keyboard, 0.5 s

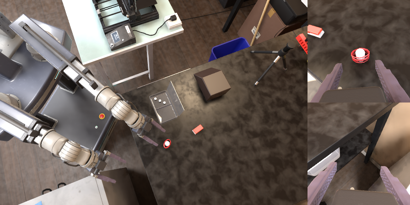R -165 905 -36, 60 74 -31, -45 0 -89, 80. L 14 900 110, 61 71 -34, -49 0 -87, 60. Camera 962, -1 96 29, 100 1 0

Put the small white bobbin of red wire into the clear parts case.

L> d28 f19 s20 i3 j6
